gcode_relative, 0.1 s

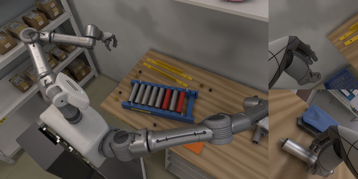R 657 -719 29, 0 0 -100, 1 -100 0, 40, tips 14 22 134, 25 79 135, 7 79 135, -11 44 68. L 621 322 222, 0 0 -100, -100 0 0, 30, tips 15 -27 134, 26 -74 135, 7 -74 135, -11 -43 71. Base. Camera -41 -505 1103, 41 43 -80, 59 -80 -12

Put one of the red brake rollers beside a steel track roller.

T1 G91 G1 X0.0 Y0.0 Z0.0 A0.0 B0.0 C0.0 S40.6
T2 G91 G1 X0.0 Y0.0 Z0.0 A0.0 B0.0 C0.0 S30.9
